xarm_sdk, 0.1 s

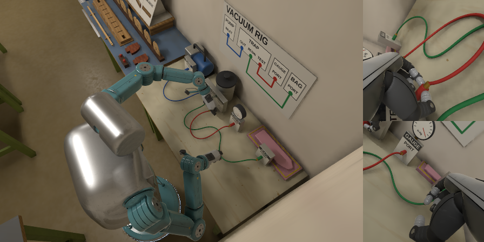R 431 -127 93, 12 0 -99, 99 2 12, 14, tips 17 26 106, 17 68 108, 6 43 74. L 603 153 35, 20 1 -98, -3 100 0, 4, tips 17 -33 106, 19 -59 108, 7 -44 66. Base. Camera 172 -425 1179, 19 46 -87, 88 -48 -6
right.set_servo_cartesian([431.4, -127.3, 92.8, 173.0, -0.1, 91.2])
right.set_gripper_position(126)
right.move_thumb(16.8, 26.4, 106.0)
right.move_index(17.1, 67.9, 107.6)
right.move_middle(6.5, 43.4, 74.0)
left.set_servo_cartesian([603.2, 152.8, 35.4, -180.0, 11.4, -178.1])
left.set_gripper_position(36)
left.move_thumb(17.4, -32.7, 106.1)
left.move_index(18.5, -59.2, 107.6)
left.move_middle(6.5, -44.4, 66.4)
base.move(0.0, 0.0, 0.0)

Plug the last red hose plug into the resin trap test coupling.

right.set_gripper_position(123)
right.move_thumb(16.8, 26.0, 106.2)
right.move_index(17.7, 68.4, 107.6)
right.move_middle(6.5, 43.3, 73.4)
left.set_servo_cartesian([609.3, 153.4, 35.4, -180.0, 11.4, -178.1])
left.set_gripper_position(14)
left.move_thumb(17.2, -34.0, 105.0)
left.move_index(19.1, -55.4, 105.8)
left.move_middle(6.5, -44.4, 66.3)
